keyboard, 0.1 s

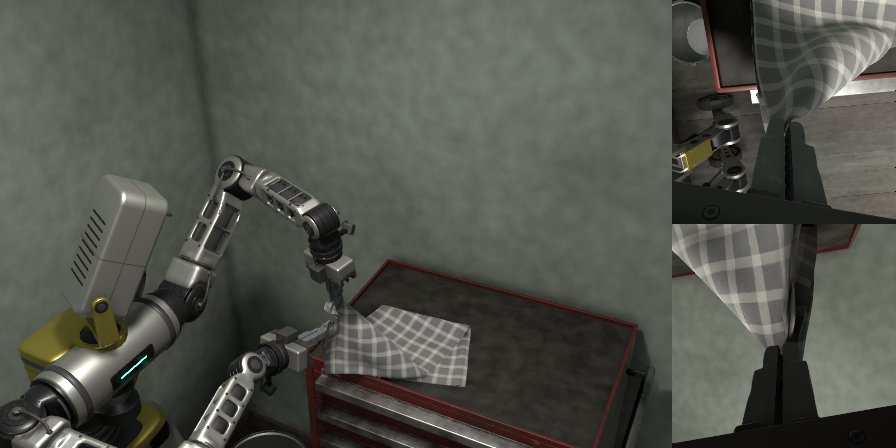R -88 1021 1253, 64 20 74, -76 10 64, 2. L -45 965 1310, 10 99 9, 68 0 -74, 2. Camera 2138, -2 51 86, 100 5 0

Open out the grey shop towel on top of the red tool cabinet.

R> r12 x2 L> r12 x2
